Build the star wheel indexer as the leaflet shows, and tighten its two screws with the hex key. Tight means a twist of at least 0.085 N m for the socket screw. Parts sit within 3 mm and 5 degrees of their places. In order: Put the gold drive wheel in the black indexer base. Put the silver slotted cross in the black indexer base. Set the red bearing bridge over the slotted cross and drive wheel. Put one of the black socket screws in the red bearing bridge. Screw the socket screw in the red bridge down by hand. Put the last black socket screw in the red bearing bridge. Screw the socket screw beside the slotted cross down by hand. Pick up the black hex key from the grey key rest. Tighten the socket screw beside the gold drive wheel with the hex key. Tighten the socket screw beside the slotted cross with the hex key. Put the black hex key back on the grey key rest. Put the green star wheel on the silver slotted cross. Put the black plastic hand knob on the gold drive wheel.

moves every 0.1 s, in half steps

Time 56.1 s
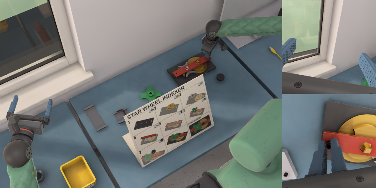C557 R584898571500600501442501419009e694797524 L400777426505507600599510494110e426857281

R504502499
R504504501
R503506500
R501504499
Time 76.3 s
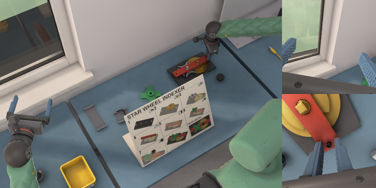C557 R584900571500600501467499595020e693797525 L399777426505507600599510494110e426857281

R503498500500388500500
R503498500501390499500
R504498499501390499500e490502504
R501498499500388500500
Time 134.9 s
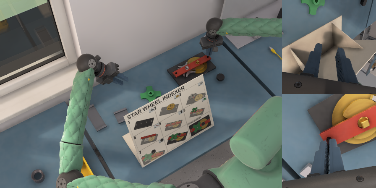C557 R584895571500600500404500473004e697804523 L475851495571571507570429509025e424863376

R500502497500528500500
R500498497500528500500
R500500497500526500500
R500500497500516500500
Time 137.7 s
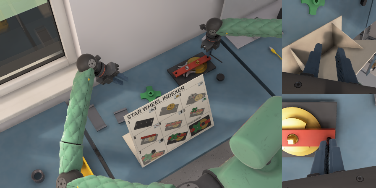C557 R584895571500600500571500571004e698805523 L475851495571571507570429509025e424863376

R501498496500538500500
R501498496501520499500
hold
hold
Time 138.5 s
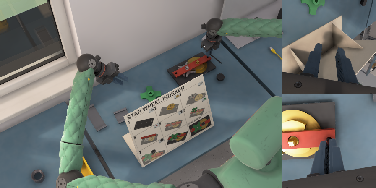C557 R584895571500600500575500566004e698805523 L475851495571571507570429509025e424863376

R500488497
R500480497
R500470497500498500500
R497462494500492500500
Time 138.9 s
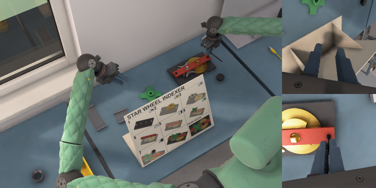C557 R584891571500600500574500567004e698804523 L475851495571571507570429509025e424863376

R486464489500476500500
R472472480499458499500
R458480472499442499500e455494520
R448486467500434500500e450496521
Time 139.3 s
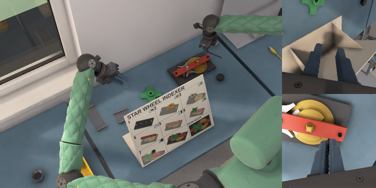C557 R577886566500600499546500589004e695802524 L475851495571570507570429509025e424863376

R446492466500432500500e448498521 Le503500511
R446496463500432500500e445504521
R446496463500432500500e446504520
R445496464500432500500e443502520
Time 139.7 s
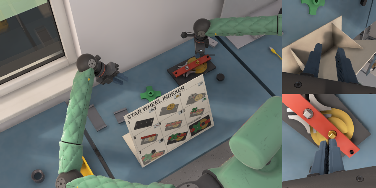C557 R567886560501600500504500600004e687801527 L475851496571571507570429509025e424862376

R445498464500432500500
R444498463500430500500
R446502463500430500500
R446502463500432500500
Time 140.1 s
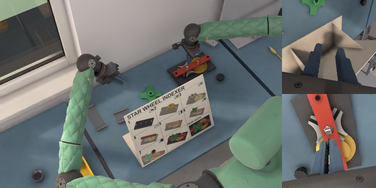C557 R554887552501600500448500585004e677801530 L475851495571571507570429509025e424862376

R445502464500432500500e436504515
R446504466499432501500e438504514
R452506469499438501500e442510512
R458510472501444501500e445514510
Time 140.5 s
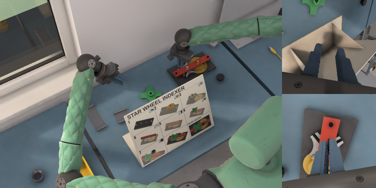C557 R543888545500600500414501551004e667802532 L475851495571570507570429509025e424862376

R470510479501458501500
R483510486500472500500
R490504493500484500500
R499500496
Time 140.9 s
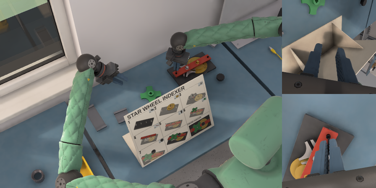C557 R539891543500600500406500534004e662803533 L475851495571570507570429509025e424862376

hold
hold
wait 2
R503498500
hold
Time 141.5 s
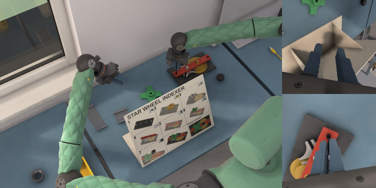C557 R540891543500600500406500534004e662803533 L475851495571570507570429509025e424862376

hold
hold
R503504500
R504510499
R504512499
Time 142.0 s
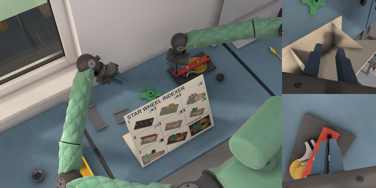C557 R540893543500600500406500534004e662803533 L475851495571570507570429509025e424862376

R501510499
R501508499
R503504497
R501502499
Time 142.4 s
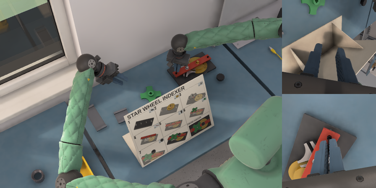C557 R540894543500600500406500534004e662805533 L475851495571570507570429509025e424862376

hold
R499502499
R499502496500502500500
R500504497500510500500
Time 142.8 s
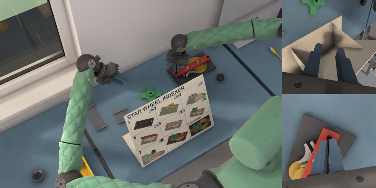C557 R540894543501600500407500536004e662805533 L475851495571570507570429509025e424862376

R503504497500518500500
R503506497500524500500
R501506499500528500500
R501506499499528499500
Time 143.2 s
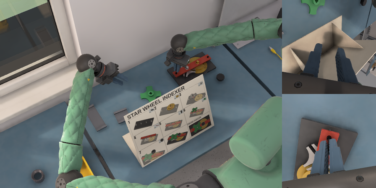C557 R540894543501600500414501552004e662805533 L475851495571570507570429509025e424862376

R501506499500526500500e483504503
R501506499500518500500
hold
hold
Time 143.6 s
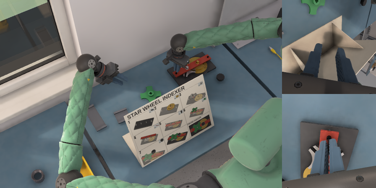C557 R540894543501600499420501560004e661804533 L475851495571570507570429509025e424863376

hold
R504496499
R504486499
R504474499
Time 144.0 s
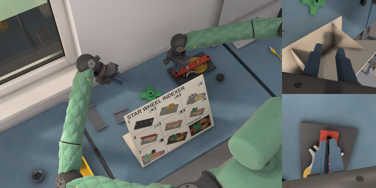C557 R540893543501600499420501560004e662804533 L475851495571570507570429509025e423863376

R503472497
R500482497
hold
hold
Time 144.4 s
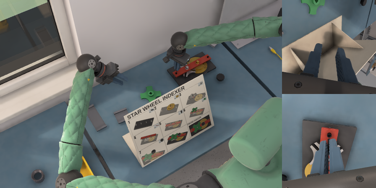C557 R540891543501600500420501560004e662803533 L475851495571570507570429509025e423863376

R501498499
R501498499500498500500
R500500497501490501500
R500504497500484503500
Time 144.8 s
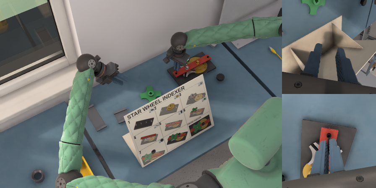C557 R540891543500600500417500556004e662803533 L475851495571570507570429509025e423863376

R500512497500484503500
R500516497501488501500
R500514497500492500500
R501506499
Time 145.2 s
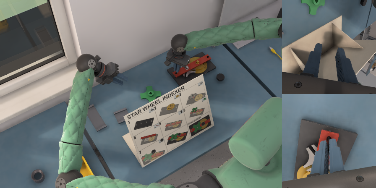C557 R540895543500600499413500550004e662805533 L475851495571570507570429509025e423863376

R501502499
R500500500
hold
R499502499503502500500
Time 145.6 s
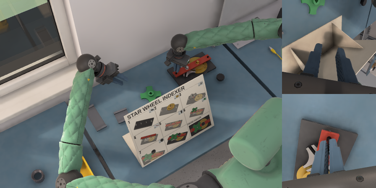C557 R540895543500600499413500550004e662805533 L475851495571570507570429509025e423863376

R500502497503510500500
R501504499500518500500
R501504499499524501500
R501504499500528500500
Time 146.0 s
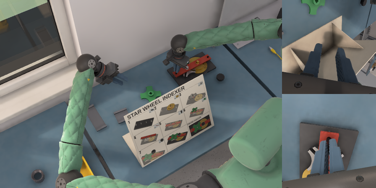C557 R540895543500600499421500562004e662806533 L475851495571570507570429509025e424863376

R501500499500528500500e483502503
R501500499501526501500
R501500499501518501500
hold
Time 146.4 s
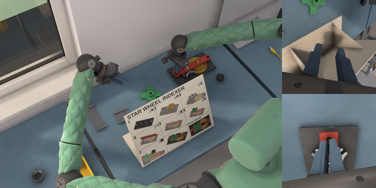C557 R540895543500600500431500573004e662805533 L475851495571570507570429509025e423864376

hold
R501500499500542500500
R501500499500584500500
R500500497500600500500
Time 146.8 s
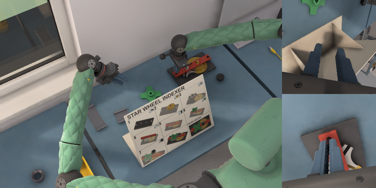C557 R540895543500600500465500594004e662806533 L475851495571570507570429509025e423863376

R500500497500600500500e483508503
R500500497500602500500 Le506498509
R500500497500604500500
R500500497500602500500
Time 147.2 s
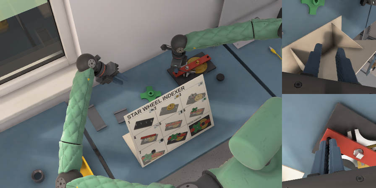C557 R540895543500600500538500592004e662805533 L475851495571570507570429509025e423863376

R500500497500600500500
R500500497499602501500
R500500497499602501500
R500500497500602500500e490512501
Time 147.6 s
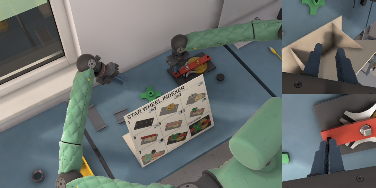C557 R540895543500600499591501541004e663808533 L475851495571570507570429509025e424863376

R500500497500598500500
R500500497500584500500
R500500497499568501500e490508501
R500500497499554501500
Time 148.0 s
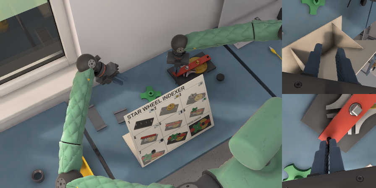C557 R540895543499600499599501484004e663808533 L475851495571570507570429509025e424863376

R500500497500546500500
R500500497500536500500
R500500497500526500500
R500500497500516500500
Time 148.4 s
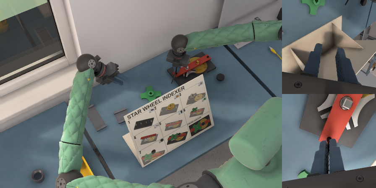C557 R540895543499600499593501463004e663808533 L475851495571570507570429509025e424863376

hold
hold
R500500497500486500500
R500498497501472499500
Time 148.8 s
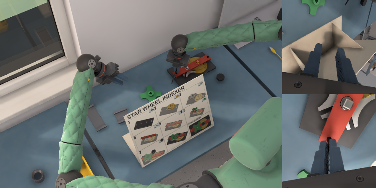C557 R540895543499600499593501464004e663809533 L475851495571570507570429509025e424863376

R500496497501478499500
R500492497
R500488497
R500482497
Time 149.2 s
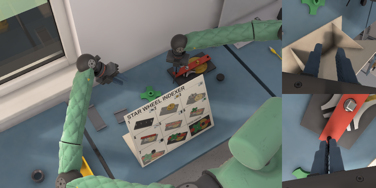C557 R540894543500600500596500473004e663808533 L475851495571570507570429509025e423863376

R500470497
R500458497500498503500
R490438490499494513500e506482500
R476422482497490523500
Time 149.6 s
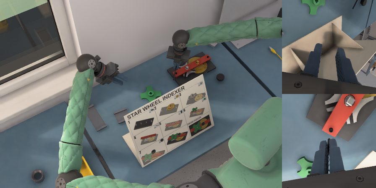C557 R539886542496600499597504475004e665805533 L475851495571570507570429509025e423863376

R452420466497486528500
R432430452498484533500
R418448443500484534500
R410460440501484535500e465518507
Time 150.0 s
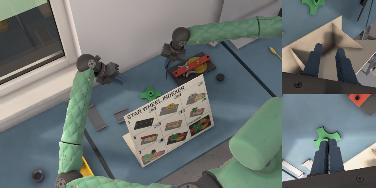C557 R523871532471596496595529487004e666804533 L475851495571570507570429509025e423863376

R408470439501484535500e459522507 Le506506511
R406474436503484537500e456532507 Le507504510
R404480435503484537500e452540505
R406486436504486535500e449540505
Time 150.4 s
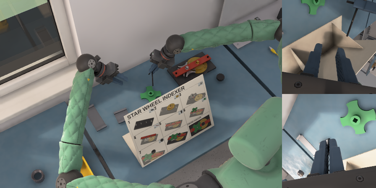C557 R502866518448585493585552499004e658808534 L475851495571570507570429509025e424863376

R408490439506486537500e443546503
R418494443506488534500e448546501
R435494454504492527500
R456496467504494518500
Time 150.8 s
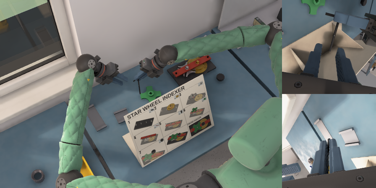C557 R486865508432573491572569507004e649815534 L475851495571570507570429509025e424864376

R477496483
hold
hold
hold
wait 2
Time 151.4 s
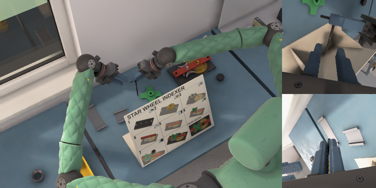C557 R484865507430571491571570508004e647817534 L475851495571570507570429509025e424863376

R503500497
hold
hold
hold
L511504500
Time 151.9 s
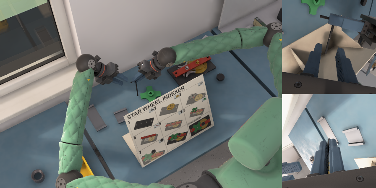C557 R484865507430571491571570508004e647817534 L475851495571570507570429509025e424863376

L523514500503502500500
L531522503
L534524503501500501492
L537526503
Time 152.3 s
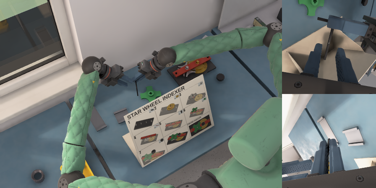C557 R484865507430571491571570508004e647817534 L481856496570571508570429508025e425866377

L537528503
L533528502
L530524502501500499500
L523518500
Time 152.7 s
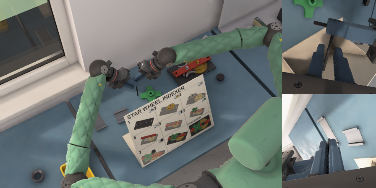C557 R484865507430571491571570508004e647817534 L488863497571570508570429507017e428870377

L516510499
hold
L504500499
L501498499500500500482
hold
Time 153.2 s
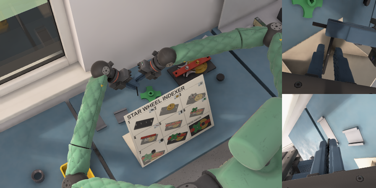C557 R484865507430571491571570508004e647817534 L489864497571570508570429507017e428871377

hold
hold
R501496499499500501500
L501496499501500501500
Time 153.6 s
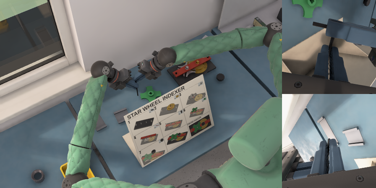C557 R484865507430571491570571508004e647817534 L489864497571570508570429508004e428871377

hold
hold
R503498497
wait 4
L506496500
hold
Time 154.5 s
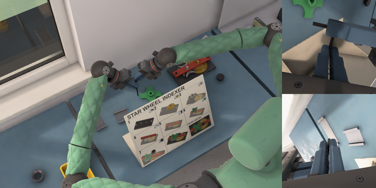C557 R485865507430571491570571508004e647818534 L489864497571570508570429508004e428871377

hold
hold
R500498497500500500521
hold
hold
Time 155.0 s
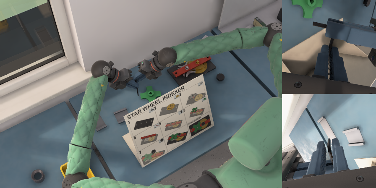C557 R485865507430571491570571508023e647818534 L489864497571570508570429507004e428871377

hold
hold
hold
R510488499
R525472500
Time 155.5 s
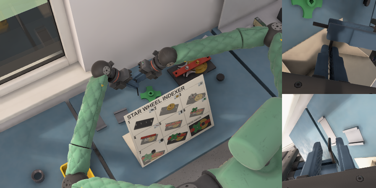C557 R485865507430571491570571508025e648817534 L489864497571570508570429507004e428871377

R542462503503498500500
R554460506507494499500
R549482507517482497500e533476499 L499502496499500504500
R534524511533468496500 L494512491496498510500
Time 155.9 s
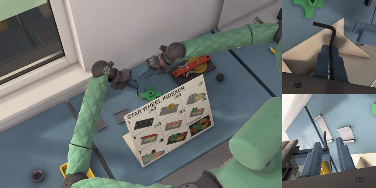C557 R495859508431572491570569517025e657812534 L489864497570571508571430507004e428871377

R523552511542460495500 L485526484493494516500
R521562513545456492500 L476542476491490525500
R521558513544454490500 L469554466487488535500
R525558511544452490500e490498501 L461566457484484547500
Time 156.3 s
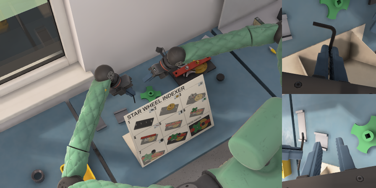C557 R499871511437578494561554559025e658812534 L484873492555583507581444517004e425868372

R524558510542454492537e487500501 L458576455486480551500
R521558510540454492500e484504501 L461584457486480551500
R517560509538452490500e480502503 L470584467488480548500
R513562507538450490500e472502503 L482576482491482545500
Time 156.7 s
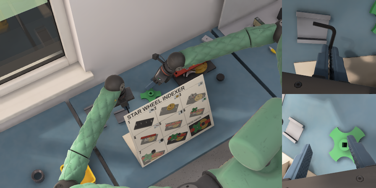C557 R504886514444583497533525591062e657811534 L476893483517598502592483536004e421864367

R510558504535454490500e469504503 L493562490494486534500
R507554501531458492500e466504503 L497546494497490525500
R506542500524466493500 L499526496499494516500
R504526499517476494500
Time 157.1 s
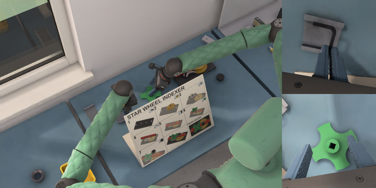C557 R505897515450586500505503600062e652811534 L475903482501600500591499542004e422865368

R503514497510484496500
R500504497 L501496499
hold
R501498499
hold
